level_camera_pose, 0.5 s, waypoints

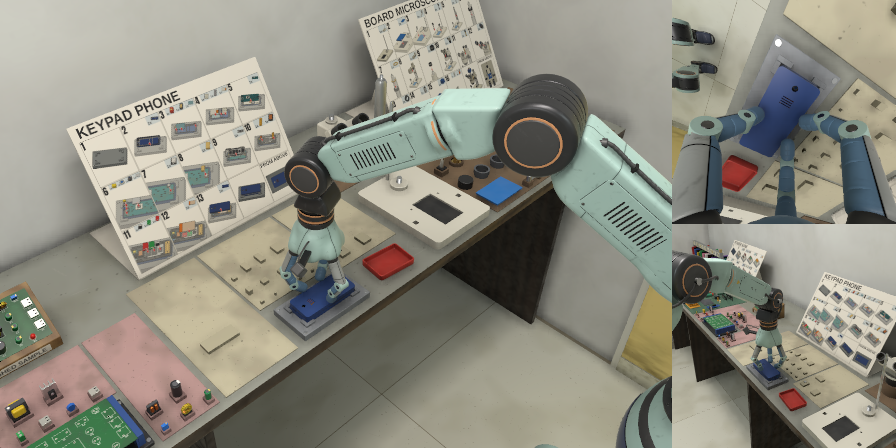R -34 827 855, 0 100 0, -68 0 73, 41, tips 0 -34 146, 19 17 143, -20 17 144. Camera 866, 0 63 78, 100 0 0
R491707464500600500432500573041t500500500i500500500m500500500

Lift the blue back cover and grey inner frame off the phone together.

R492706464500600500431500573027t500512497i495491498m505492498
